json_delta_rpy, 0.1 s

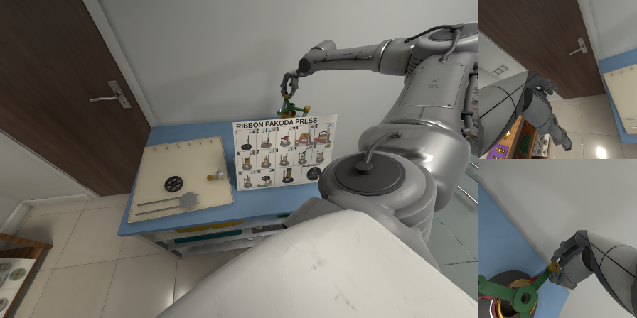R 604 -689 225, -2 0 -100, 99 -13 -2, 19, tips 16 33 134, 26 70 136, 7 68 135, -11 43 65. L 582 313 465, 0 0 -100, -100 0 0, 104, tips 9 10 133, 25 -112 135, 7 -113 135, -11 -113 131. Base. Head -35 50. Camera 117 -45 642, 52 -37 -77, -57 -82 0

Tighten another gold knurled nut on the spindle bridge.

{"right": {"rotation": {"roll": 0.1, "pitch": 0.0, "yaw": -9.0}, "grip": 0.04, "ring": {"ring_x": 0.0, "ring_y": 0.1, "ring_z": -0.9}}}
